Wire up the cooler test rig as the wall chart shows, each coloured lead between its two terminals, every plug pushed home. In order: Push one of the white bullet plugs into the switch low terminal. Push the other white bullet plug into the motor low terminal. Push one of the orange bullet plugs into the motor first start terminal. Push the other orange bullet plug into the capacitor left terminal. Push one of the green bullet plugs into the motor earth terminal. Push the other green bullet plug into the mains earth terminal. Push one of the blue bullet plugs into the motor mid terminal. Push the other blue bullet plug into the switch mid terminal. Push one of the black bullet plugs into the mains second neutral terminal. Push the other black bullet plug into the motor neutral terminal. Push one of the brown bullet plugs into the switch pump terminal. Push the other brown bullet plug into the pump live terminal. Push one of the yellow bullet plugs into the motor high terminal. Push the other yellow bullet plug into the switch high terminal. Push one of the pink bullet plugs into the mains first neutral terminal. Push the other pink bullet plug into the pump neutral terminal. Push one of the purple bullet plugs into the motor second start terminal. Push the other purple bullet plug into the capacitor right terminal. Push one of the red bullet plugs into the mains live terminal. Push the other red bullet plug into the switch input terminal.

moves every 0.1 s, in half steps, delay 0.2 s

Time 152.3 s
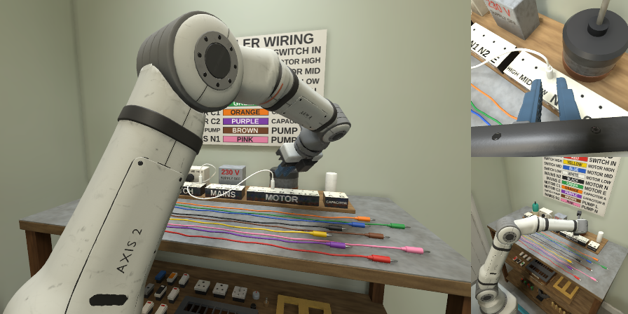C508 R536534423466565568590503543017e488483320

R482454483479526518500
R464468492479524518500
R453480500477524517500
R448492504477526517500
R446498508479526518500
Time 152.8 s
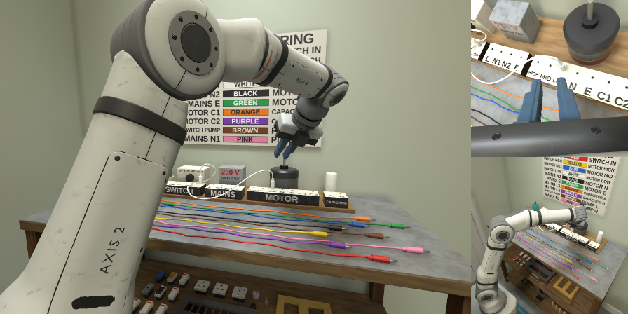C508 R532521417470572562595523519017e484481316

R446504508479526518500
R448504509477526517500
R446504508477526517500
R445504509479526518500
R445506509478526520500
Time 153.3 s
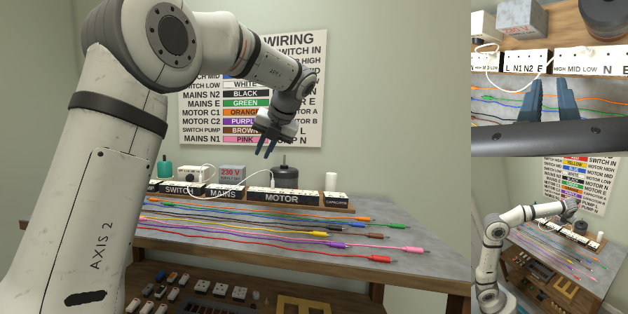C508 R518521419472580554592539491017e478479315

R445506509478524520500
R446504508477524517500
R446504508477526517500
R445504509479526518500
R445506509479526518500
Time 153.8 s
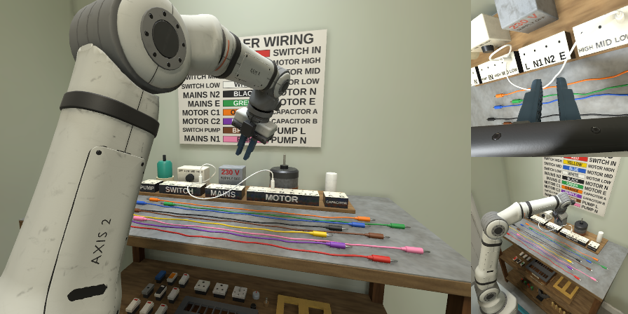C508 R504522422470584544579548462017e474479317

R443504508479526518500
R443504508479526518500
R445504509479526518500
R443504508476524519500
R443504508478524520500
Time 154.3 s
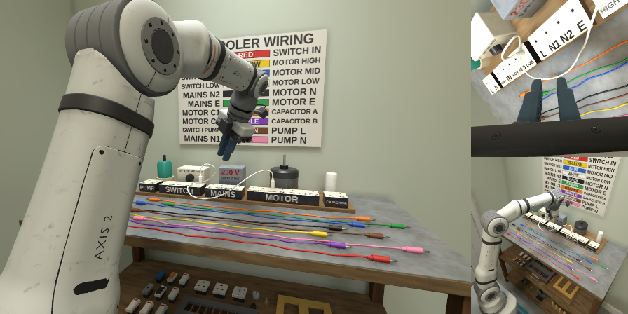C508 R489523424465587535559550436017e471479320

R443502508479526518500
R443502508479526518500
R445502509479526518500
R445504509479526518500
R443502508479526518500
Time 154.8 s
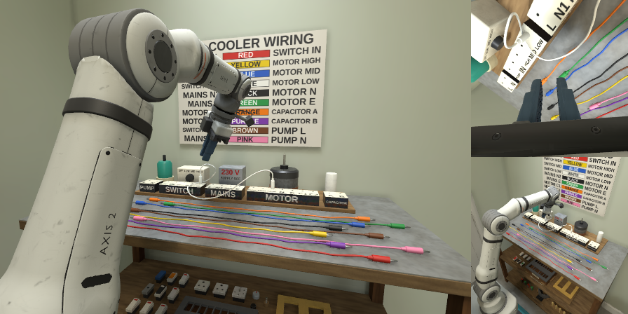C508 R475524427458587527534542416017e469480324

R442504510477524517500
R445506509476524519500
R445510509478526520500
R447516506479526518500
R449524507479526518500
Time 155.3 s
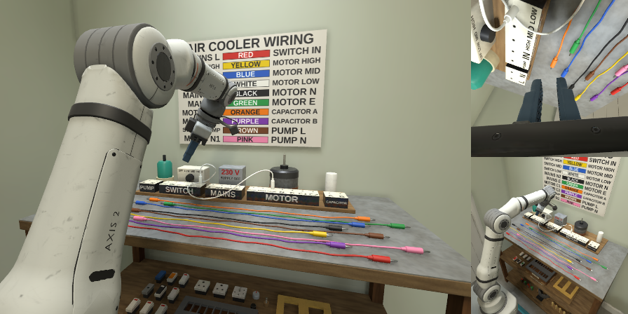C508 R460525430450584520507527404017e467482329

R453536507479526518500
R453548507479526518500
R458562507481522515500
R467574507486516513500
R478576504492510507500
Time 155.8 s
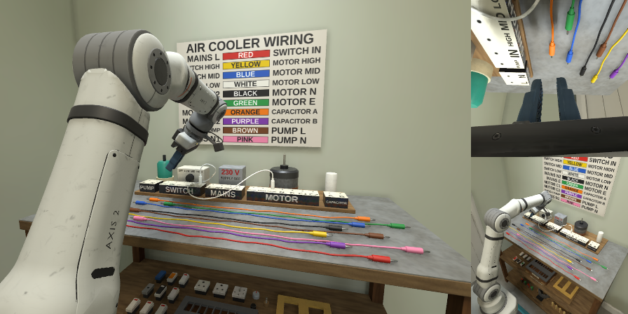C508 R448534432441579517482508402017e465482331

R486566501
R493544501500502500500
R497520501
hold
hold
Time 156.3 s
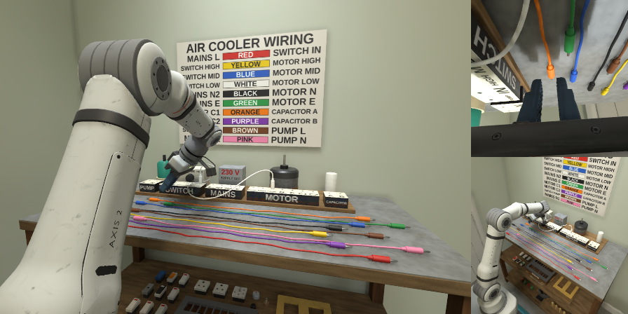C508 R443550433439577517475501403017e465484334

R500500500
R497502501
R483512502
R466522505501498503500
R460528508
R466528509500500500500
R474524507
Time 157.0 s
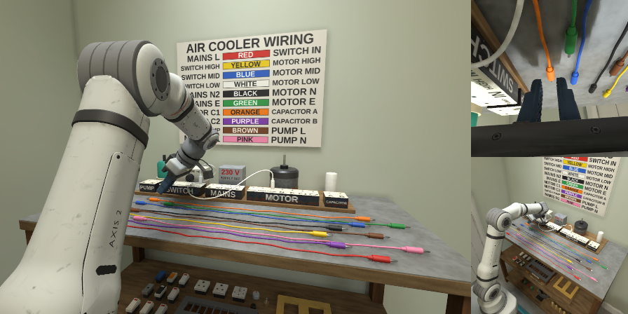C508 R440552433438577517476502403017e464484335

R483520502
R493516501
R497510501
R500506500
hold
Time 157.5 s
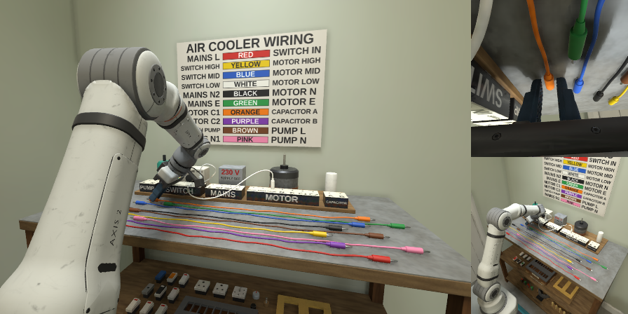C508 R434558435438577517476502403017e462485337

hold
R500500500500500500483
hold
hold
hold
hold
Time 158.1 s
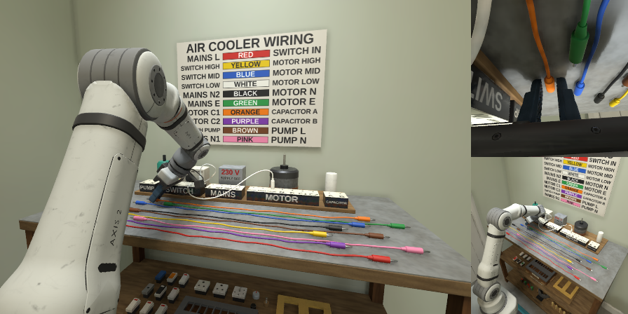C508 R434559435438577517476502403014e462485337

hold
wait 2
R500474500
R502446501
R505420503499494493500
R510412507496490486500
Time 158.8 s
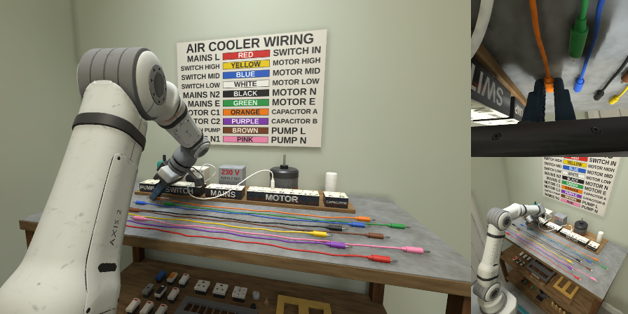C508 R434555435438577517476502403010e462485337

R523414512494486477500
R538422513494486469500
R549434515495486466500
R553442515496488464500
R561450512496488461500
